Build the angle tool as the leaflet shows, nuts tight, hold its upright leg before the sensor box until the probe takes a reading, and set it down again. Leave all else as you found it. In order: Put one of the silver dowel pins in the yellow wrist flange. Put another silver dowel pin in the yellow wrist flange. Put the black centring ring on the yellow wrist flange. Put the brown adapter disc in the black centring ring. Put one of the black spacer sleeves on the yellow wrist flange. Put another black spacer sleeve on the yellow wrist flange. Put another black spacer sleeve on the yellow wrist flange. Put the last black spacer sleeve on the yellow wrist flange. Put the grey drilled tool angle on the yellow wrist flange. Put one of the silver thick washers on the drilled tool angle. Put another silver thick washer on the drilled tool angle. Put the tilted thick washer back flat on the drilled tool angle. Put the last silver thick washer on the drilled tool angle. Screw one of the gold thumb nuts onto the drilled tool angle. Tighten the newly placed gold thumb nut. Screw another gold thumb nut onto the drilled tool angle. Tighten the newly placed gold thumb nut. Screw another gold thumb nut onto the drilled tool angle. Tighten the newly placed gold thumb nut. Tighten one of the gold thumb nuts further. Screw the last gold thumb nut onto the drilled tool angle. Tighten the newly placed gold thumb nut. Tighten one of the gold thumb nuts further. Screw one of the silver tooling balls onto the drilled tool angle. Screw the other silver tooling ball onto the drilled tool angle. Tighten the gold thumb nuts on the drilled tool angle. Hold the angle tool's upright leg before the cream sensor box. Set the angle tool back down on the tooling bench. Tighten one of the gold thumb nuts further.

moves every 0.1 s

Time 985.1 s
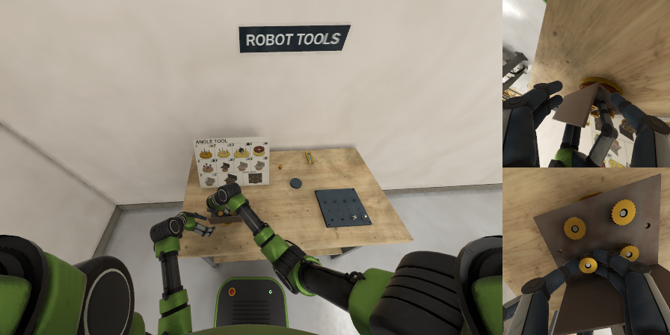C551 R459705337500600500599500490020t500482645i512519647m488519647e532652269 L446700321561577518441529575069t500544645i512458646m488458647e454655217 E500552

Rt500497500i500504500m500504500
Rt500494500i500506500m500506500
Ri500504500m500504500
hold
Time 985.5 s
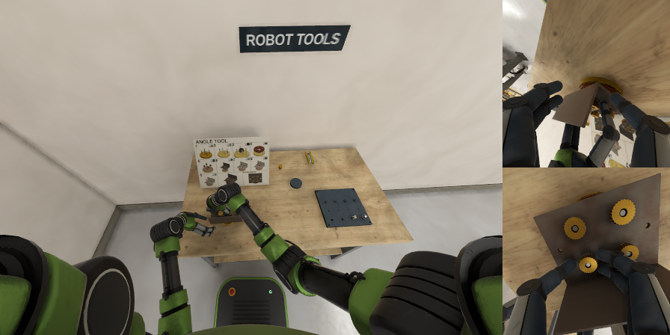C551 R459705337500600500599500490031t500476645i512524647m488524647e532652269 L446701321561577518441529575069t500544645i512458646m488458647e454655217 E500552

Rt500498501m500501500
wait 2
R500493499 L495499500
R500487500 L489498500500500501500
R502480501 L481497502500501504500
